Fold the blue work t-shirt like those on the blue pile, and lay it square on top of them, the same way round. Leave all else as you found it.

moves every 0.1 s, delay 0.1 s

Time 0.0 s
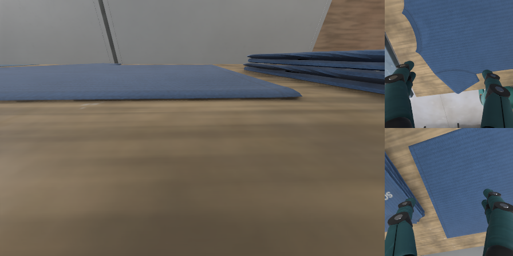C529 R499468317500600500402500519126t500425646i512574647m488574647e565441300 L388456312500600500598500481126t500575645i512426647m488426647e384410238 E510529

hold
R500498500 L500498500
R500493500e498497500 L500494499e496498500
R500487499e498491499 L500488499e493495500
R500482499501500500500e498484497 L500482500501500500500e493490500
R500477500e498479496 L500477500e494487501
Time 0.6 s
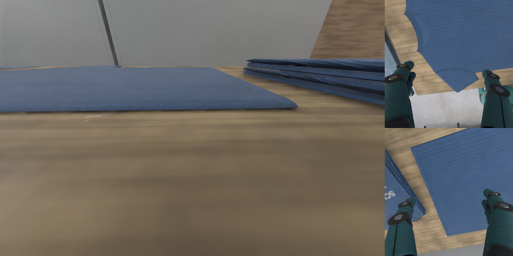C529 R499467317500600501402500519126t500425646i512574647m488574647e564442299 L388455311500600501598500481126t500575645i512426647m488426647e382412238 E510529

R500473500e497475496 L500473499e494485502
R500474499e497476496 L500475499e495484502
R499477499e498478496 L500477500e495483501
R500478500e499478495 L500478500e495483501
R500478500501500500500e499477495 L499478500501500500500e495483500
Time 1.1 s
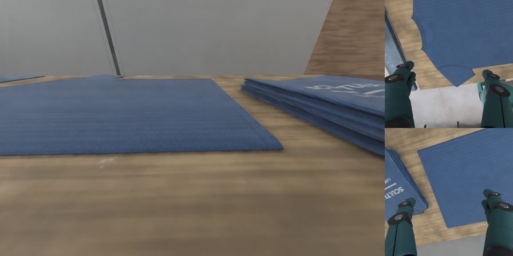C529 R499465315500600501402500519126t500425646i512574647m488574647e562440295 L388453310500600501598500481126t500575645i512426647m488426647e379414238 E510529

R500480500e499479495 L500479499e495483499
R500478499e498478494 L500479499e495483500
R500479499e498478494 L500480500e494483501
R500479500e498478493 L500479500e493483501
R500477500501500500500e497477492 L500477499e493483501
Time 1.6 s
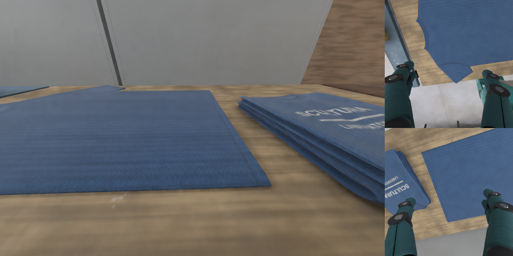C529 R498466313500600502402500519126t500425646i512574647m488574647e561442290 L387454308500600502598500481126t500575645i512426647m488426647e375418236 E510529

R500477499e497477491 L500478499501500500500e492485502
R500480499e497478490 L500480499e491487502
R500480500e496478488 L500479500e490490505
R500481500e495479486 L501480501500501500500e487499512
R500482500e493480484 L500479498501500500500e487501509
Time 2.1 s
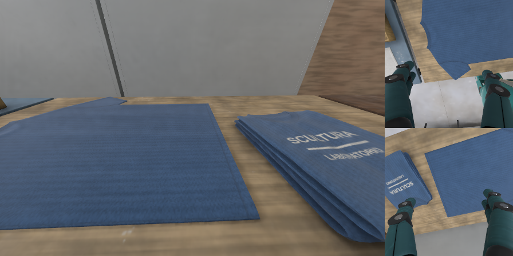C529 R498469312500600503402500519126t500425646i512574647m488574647e560445284 L387457306500600503598500481126t500575645i512426647m488426647e371426236 E510529

R500486501499500500500e492481482 L497474491504499499500e486504501
R500493502e492488484 L497475487505500499500e488508498
R500502503498500500500e494498491 L499485491504500499500e494505498
R501506503e498504499 Le499501500
Re501502502 L500499502e501499500
